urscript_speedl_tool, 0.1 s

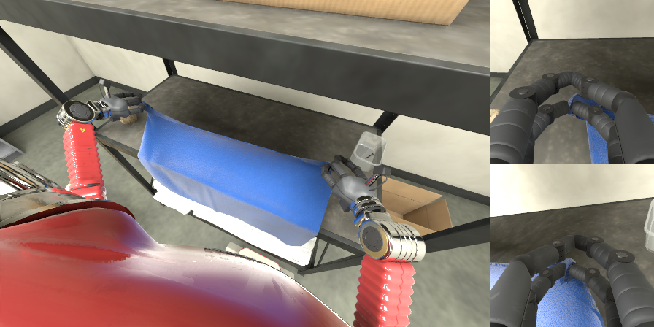R 268 412 294, -1 29 96, 96 26 -7, 0, tips 18 -2 147, 18 6 149, -18 3 144, -18 -13 148. L -433 414 615, 28 36 89, 94 9 -33, 0, tips 18 4 146, 18 -5 148, -18 -9 144, -18 7 143. Head 25 54. Camera 1436, 0 81 58, 100 0 0

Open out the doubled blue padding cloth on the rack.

speedl(in_tool([0.004, -0.062, -0.077, 0.34, 0.09, 0.40]), a=5) # right
rq_move(255) # right
set_thumb([0.000, 0.000, 0.000]) # right
set_index([0.000, 0.000, 0.000]) # right
set_middle([0.000, 0.000, 0.000]) # right
set_ring([0.000, 0.000, 0.000]) # right
speedl(in_tool([0.011, -0.031, -0.097, 0.08, -0.02, 0.10]), a=5) # left
rq_move(255) # left
set_thumb([0.000, 0.000, 0.000]) # left
set_index([0.000, 0.000, 0.000]) # left
set_middle([0.000, 0.000, 0.000]) # left
set_ring([0.000, 0.000, 0.000]) # left
set_head([0.00, 0.00])
